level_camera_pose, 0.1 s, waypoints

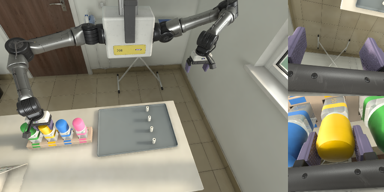R -486 786 443, 0 100 0, -99 0 -14, 55. L 322 571 710, 0 100 0, -99 0 -15, 94. Base. Camera 940, 4 76 65, 100 -5 0
R379697361500600500401500486055 L581643427500600500401500485094 B500500500

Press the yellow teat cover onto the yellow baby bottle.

R379696361500600500401500485045
